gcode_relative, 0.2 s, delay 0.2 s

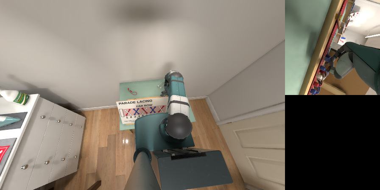R 399 -77 51, -49 76 -43, -84 -54 0, 0, tips 18 36 107, 20 48 107, 6 45 63. Base. Head -6 63. Camera 2 167 965, 45 -4 -89, -10 -100 0

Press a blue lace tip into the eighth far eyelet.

G91 G1 X0.4 Y0.2 Z-1.9 A-0.1 B-0.2 C0.0 S0.0
